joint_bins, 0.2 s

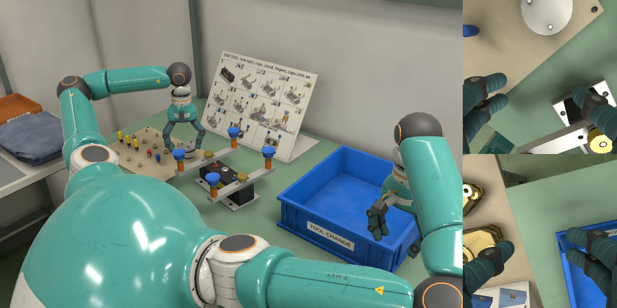R joints 107 111 -53 118 118 -105 -42, 368 -380 183, 0 0 -100, 15 99 0, 51, tips 0 -34 145, 12 34 147, -12 34 147. L joints 108 96 -69 112 -74 95 0, 449 347 89, -3 2 -100, 74 -68 -3, 64, tips 0 41 146, 12 -40 147, -12 -40 147. Torso joints 382. Camera -286 -602 774, 60 61 -52, 69 -72 -4

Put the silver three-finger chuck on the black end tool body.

128 128 128 128 128 128 128 102 128 128 128 128 128 128 128 128 128 119 125 124 101 122 120 123 130 128 128 128 128 128 128 128 128 128 128
